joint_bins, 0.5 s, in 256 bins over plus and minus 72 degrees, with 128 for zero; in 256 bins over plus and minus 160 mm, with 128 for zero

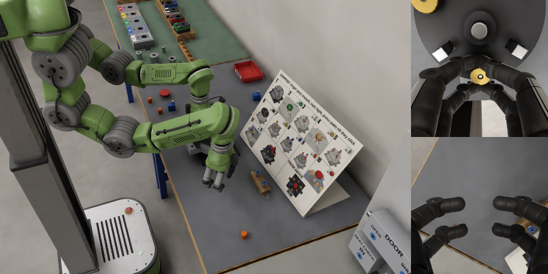R joints 30 -12 57 72 108 162 37, 425 -399 123, 0 0 -100, 76 65 0, 29, tips 18 -23 130, 18 23 131, -18 23 131, -18 -23 130. L joints -43 14 42 50 130 135 -102, 450 -149 99, 0 0 -100, -7 -100 0, 0, tips 19 2 145, 18 -7 146, -18 -2 144, -18 5 147. Torso joints 798. Base. Camera 134 -1057 1012, 25 67 -70, 94 -35 -1

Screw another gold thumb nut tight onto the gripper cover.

128 128 128 128 128 128 128 59 128 128 128 128 128 128 128 128 128 128 128 128 128 126 133 123 129 126 95 0 128 128 128 128 128 128 128 128 128 128 128 128 128 128 128 128
